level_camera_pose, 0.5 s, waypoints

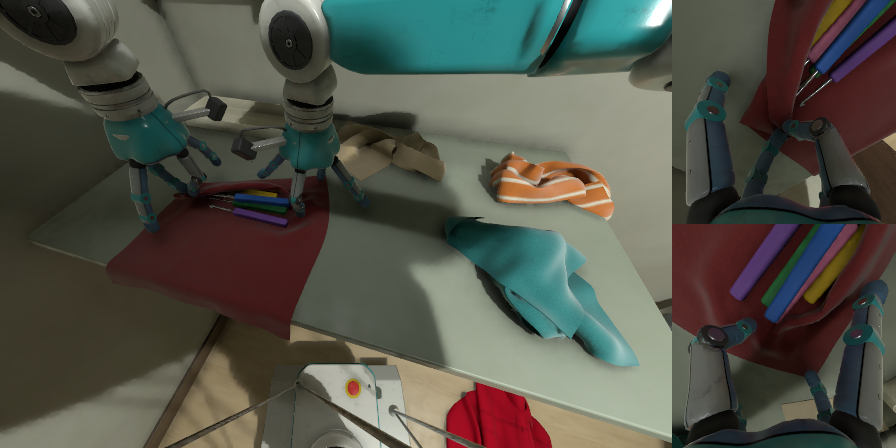R -42 270 281, -7 100 2, 31 0 95, 79, tips 0 -46 123, 92 0 112, 0 46 123, -95 0 110. L -236 248 263, 0 100 0, 96 0 -27, 0, tips 0 7 121, 75 0 122, 0 -4 119, -76 0 122. Base. Head 0 52. Camera 1054, 0 79 61, 100 0 0
R489568320493600502531500595079t500500500i500500500m500500500r500500500 L441562316500600500596500473000t500500500i500500500m500500500r500500500 B500500500 E500500

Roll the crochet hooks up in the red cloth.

R489568320493600502531500595070t500508499i504500496m500490499r498500498 Lt500479483m500528472 E499500
